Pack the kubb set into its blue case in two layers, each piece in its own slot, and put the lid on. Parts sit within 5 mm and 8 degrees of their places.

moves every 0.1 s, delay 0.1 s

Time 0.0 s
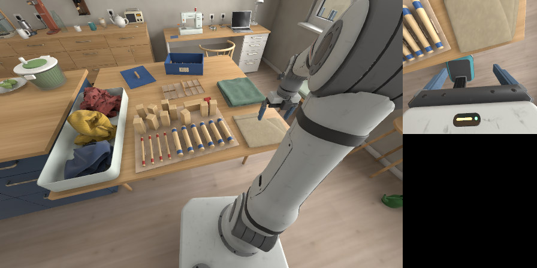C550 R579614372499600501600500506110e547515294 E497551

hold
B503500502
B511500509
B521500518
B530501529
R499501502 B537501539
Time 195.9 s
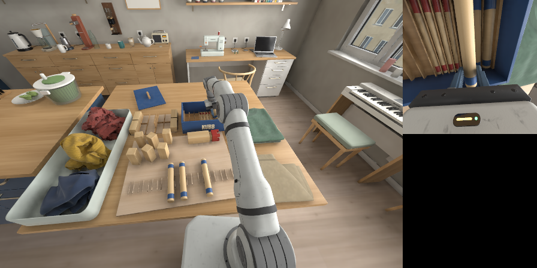C545 R522652442521598495597480513029e526571355 E503546

R500526500
R500519500
R500515499
R500512499
R500506500
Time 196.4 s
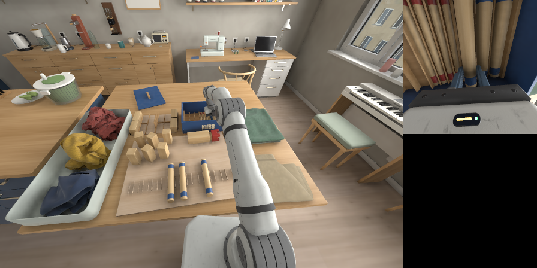C545 R522664441521598495597480513029e525577357 E503546

R500502500
hold
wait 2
R500500500500499500515
R500500500500499500506
hold
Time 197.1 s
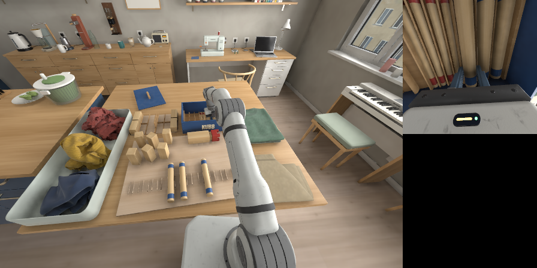C545 R522665442521598495597480513029e525578358 E503546

hold
R500491500
R500476500
R500462500
R500453499
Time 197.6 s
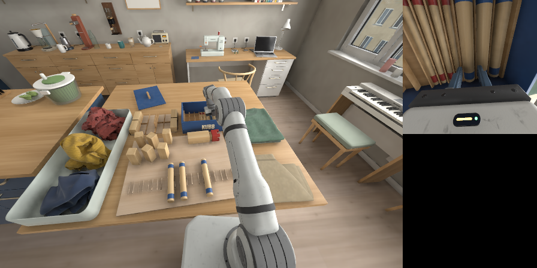C545 R522661442521598495597480513035e525576357 E503546

R495453493498493501500
R487457482496481502500
R479467471495472503517
R475479465495469503500
R475489464495468503500
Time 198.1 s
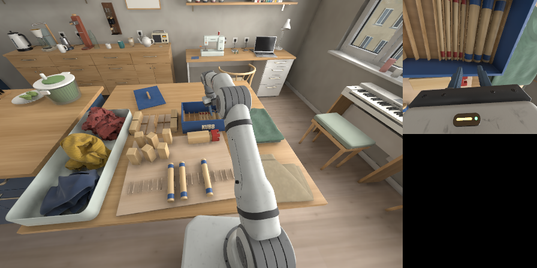C545 R517639435519598496591483537035e524560348 E503546

R475494465495468503500
R476496466495469503500
R477498468495469503500
R478500469496468503500
R478500470496468503500
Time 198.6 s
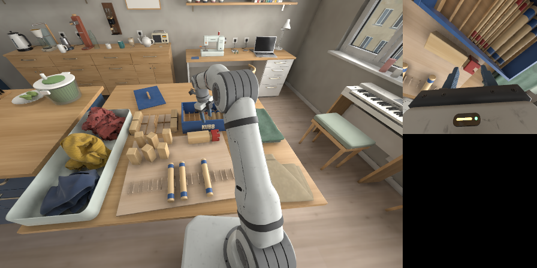C545 R505635416516599499555492583052e520543334 E503546

R479499470496469503500
R479499471496469503500
R479500471496468503500
R479500471496468502500
R479500471497468502500
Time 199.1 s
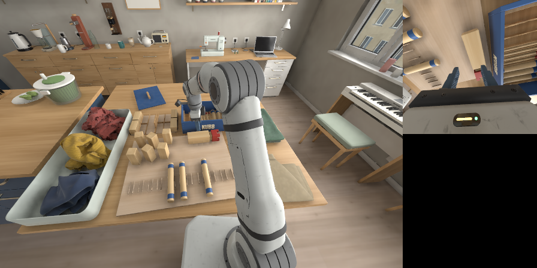C545 R493635400511599500499500600052e518535323 E503546

R479499471497468503500
R479499470497468503500
R479500470497468502500
R478502469497469502500
R478503469498469502500
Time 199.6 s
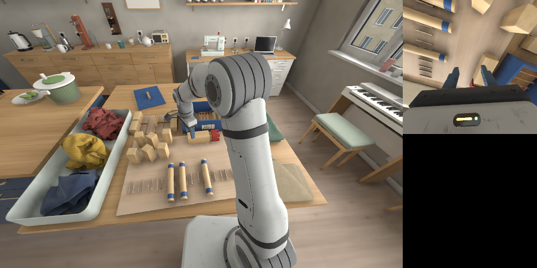C545 R482635384507600501442503582052e516529313 E503546

R478505468498468502500
R477506468498468502500
R476510467498468502500
R476514465498468502500
R476518465499469502500
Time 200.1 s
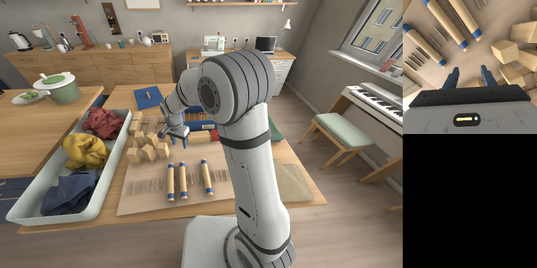C545 R470639366503600501406503535052e512526305 E503546

R475524465499470502500
R479525471499475502500
R486520481499483501500
R493512490500491501500
R497506495500496501500
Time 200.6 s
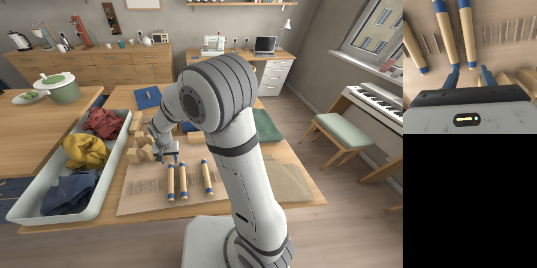C545 R459650350501600500401501487052e506527302 E503546

hold
hold
R500500500
hold
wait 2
R500512499
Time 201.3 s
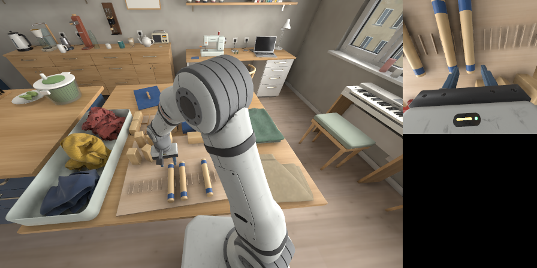C545 R459652349500600500401500484052e505527302 E503546

R500525499
R500531499
R500528500
R500523499
R500518499500500500460
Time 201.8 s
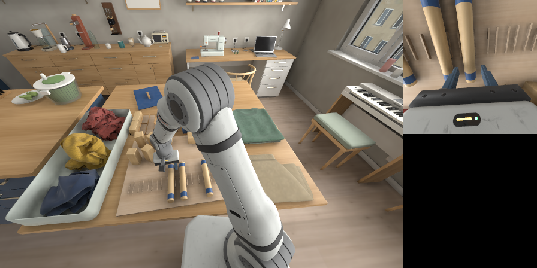C545 R459665349500600500401500484052e499532307 E503546

R500510500500500500460
R500504500500500500460
R500500500500500500460
R500500500500500500462
hold
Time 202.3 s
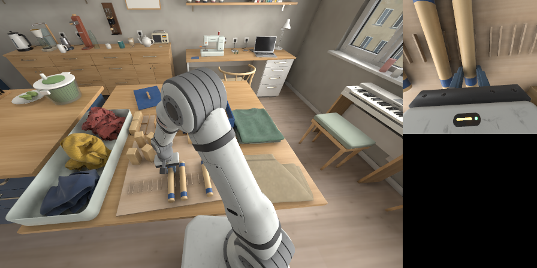C545 R459668349500600500401500484030e497535310 E503546

hold
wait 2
R500483500500506500500
R500466501500513501500
R501456504499521501500
R502456508498529501500
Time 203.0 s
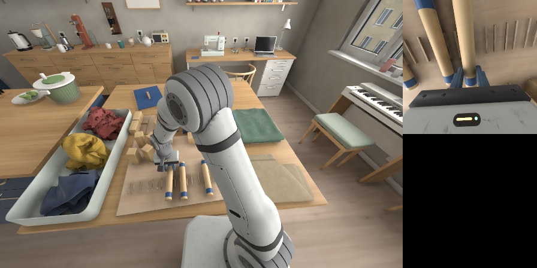C545 R459662349500600500400500493029e501531306 E503546

R502460514497533501500
R503465517497533501500
R504470521496533501500
R505475525496533501500
R506480528496533501500
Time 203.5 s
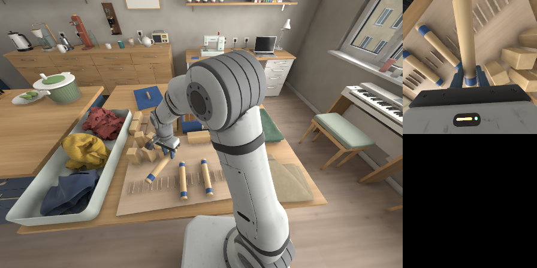C545 R460641356496600496413499549029e509526303 E503546

R506485529496532501500
R505490530496532501500
R505493530495533501500
R506495531495533501500
R506497531495532501500
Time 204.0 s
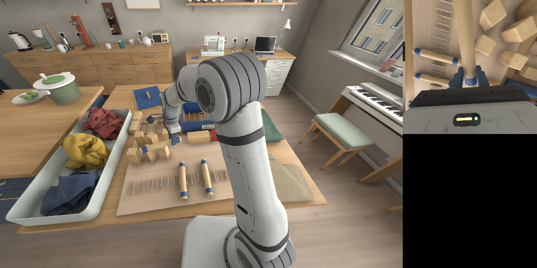C545 R462634372490599491457504590029e512528310 E503546

R506499531494532501500
R506500531493532501500
R506500533493533502500
R506499533493533502500
R506499533493532501500
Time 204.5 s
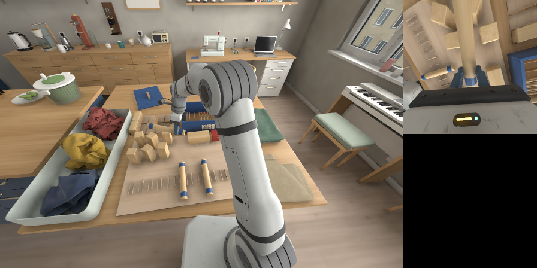C545 R465633389482598487516516597029e513535322 E503546

R506500534492531501500
R506500536491532501500
R507500537491532501500
R507500539491532502500
R508500542490531502500
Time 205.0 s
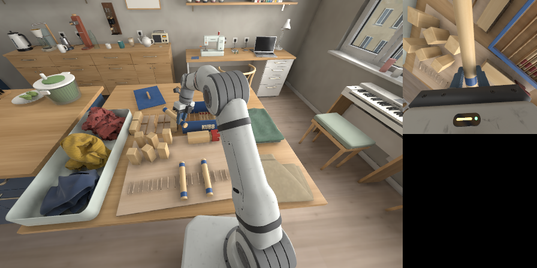C545 R468633408473595485567530568029e515546335 E503546

R508502546489531502500
R508503547490529501500
R507504540492523501500
R505504529494516501500
R503503517497509501500
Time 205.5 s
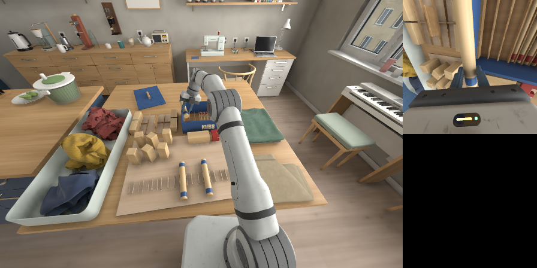C545 R472634431463591484590540518029e518568351 E503546

R501501507
hold
hold
hold
hold
